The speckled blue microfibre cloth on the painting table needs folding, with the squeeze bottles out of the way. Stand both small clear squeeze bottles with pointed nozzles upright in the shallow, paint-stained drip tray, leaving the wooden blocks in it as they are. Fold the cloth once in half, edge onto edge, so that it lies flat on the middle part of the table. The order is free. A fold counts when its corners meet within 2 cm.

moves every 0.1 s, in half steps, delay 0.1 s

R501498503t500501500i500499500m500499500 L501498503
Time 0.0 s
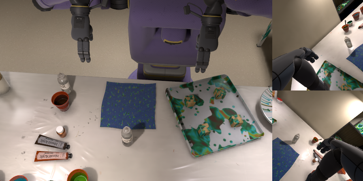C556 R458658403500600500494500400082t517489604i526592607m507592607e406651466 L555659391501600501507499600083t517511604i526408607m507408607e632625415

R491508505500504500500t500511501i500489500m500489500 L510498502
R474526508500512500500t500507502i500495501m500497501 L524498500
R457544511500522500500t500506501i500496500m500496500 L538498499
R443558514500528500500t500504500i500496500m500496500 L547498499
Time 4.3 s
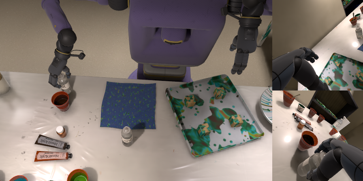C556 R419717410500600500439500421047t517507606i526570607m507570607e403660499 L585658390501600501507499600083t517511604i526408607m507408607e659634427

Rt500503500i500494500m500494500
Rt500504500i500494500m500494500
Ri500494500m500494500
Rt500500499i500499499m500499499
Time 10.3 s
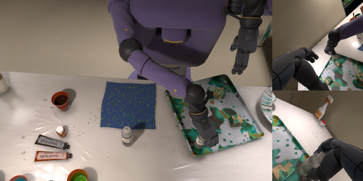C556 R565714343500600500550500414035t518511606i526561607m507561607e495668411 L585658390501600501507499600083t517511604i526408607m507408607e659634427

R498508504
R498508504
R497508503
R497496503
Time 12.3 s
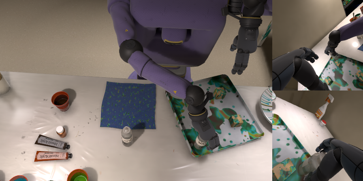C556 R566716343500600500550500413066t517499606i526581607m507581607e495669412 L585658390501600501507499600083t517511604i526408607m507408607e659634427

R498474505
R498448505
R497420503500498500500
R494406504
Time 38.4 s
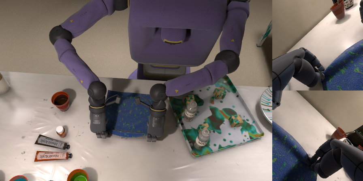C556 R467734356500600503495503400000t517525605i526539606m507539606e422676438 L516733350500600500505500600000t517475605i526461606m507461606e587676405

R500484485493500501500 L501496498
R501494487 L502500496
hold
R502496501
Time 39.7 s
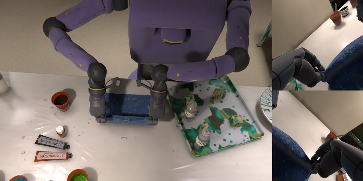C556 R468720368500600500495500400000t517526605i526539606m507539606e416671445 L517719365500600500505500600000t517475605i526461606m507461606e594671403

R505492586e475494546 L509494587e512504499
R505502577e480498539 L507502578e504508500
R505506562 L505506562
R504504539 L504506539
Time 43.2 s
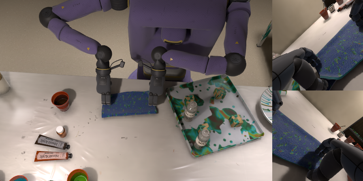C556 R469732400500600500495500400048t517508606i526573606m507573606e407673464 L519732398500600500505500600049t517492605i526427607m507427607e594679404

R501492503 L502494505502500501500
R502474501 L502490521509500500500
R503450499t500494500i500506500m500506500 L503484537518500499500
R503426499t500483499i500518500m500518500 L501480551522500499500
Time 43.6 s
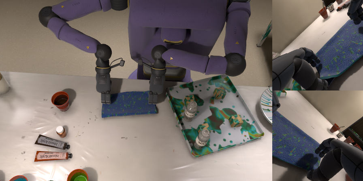C556 R469730399500600500495500400048t517508606i526573606m507573606e407672464 L519731399500600503505497600049t517492605i526427607m507427607e594679404

R503408499t500483499i500518500m500518500 L502480554525500498500
R503404499t500487498 L501494551522502499500
R502408501e501466494 L503508543518500499500
R502426501 L504520526511500500500e501514503
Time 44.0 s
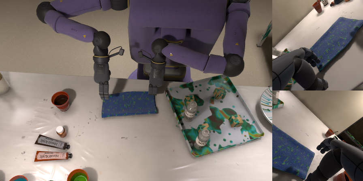C556 R469710399500600500495500400082t517490605i526591606m507591606e406667464 L519729412501598522506478597049t517492605i526427607m507427607e594681405

R502446501 L501526512e501510503
R502470501 L500518504
hold
R502498501
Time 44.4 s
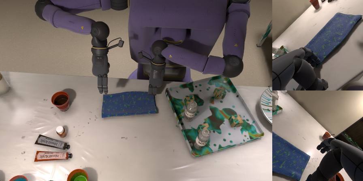C556 R469701399500600500495500400082t517489604i526592606m507592606e406662464 L519732414501597524505476597049t517492605i526428606m507428606e593683405

hold
hold
Li500500501
hold
hold
L503504503
Li500499501m500499501
hold
hold
Lt500499500
hold
hold
Li500499500m500499500
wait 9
Li500498500m500498500
hold
hold
hold
Li500499501m500499501
hold
hold
hold
L503484499
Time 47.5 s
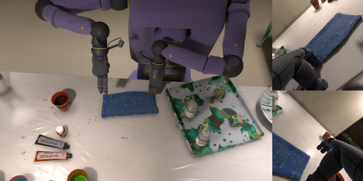C556 R469701398500600500494500400082t517489604i526592606m507592606e406662463 L519732414501597524505476597048t517492605i526428607m507428607e593683405

L502462495501500498500t500506500i500493500m500493500
L502442481494500499500t500514500i500480499m500481499e500458489
L501430470487500501500t500515500e502430486
L502422461482500501500t500514499e503426488
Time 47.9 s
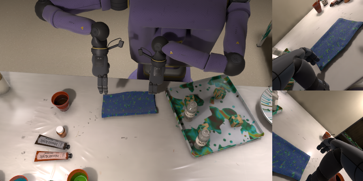C556 R469701398500600500495500400082t517489604i526592606m507592606e406662463 L519726412501597522505478597062t517497606i526420607m507420607e593679404

L502420457479500502500i500496500m500496500e506436492
L502424457479500502500e507428494
L501434463482500501500e505432498
L502446472487500501500e504452502
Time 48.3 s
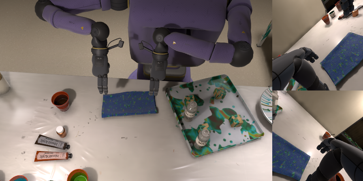C556 R469701398500600500494500400082t517489604i526592606m507592606e406662463 L519709402500600508505492600083t517510604i526408606m507408606e594663402

L503462479491500500500
L503480488
L502492496497500501500
hold
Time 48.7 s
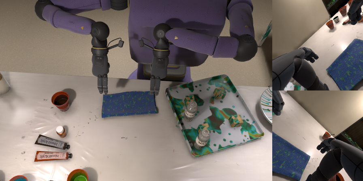C556 R469701398500600500494500400082t517489604i526592606m507592606e406662464 L519701396500600501506499600083t517511604i526408606m507408606e595655402

hold
hold
hold
hold
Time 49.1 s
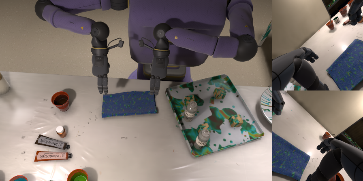C556 R469701398500600500494500400082t517489604i526592606m507592606e406662464 L519701396500600500506500600083t517511604i526408606m507408606e595655402

hold
hold
hold
hold
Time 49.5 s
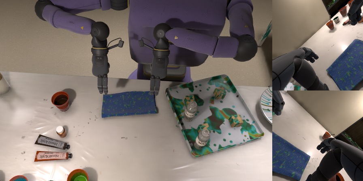C556 R469701398500600500494500400082t517489604i526592606m507592606e406662464 L519701396500600500506500600083t517511604i526408606m507408606e595655402

hold
hold
hold
hold
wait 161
done
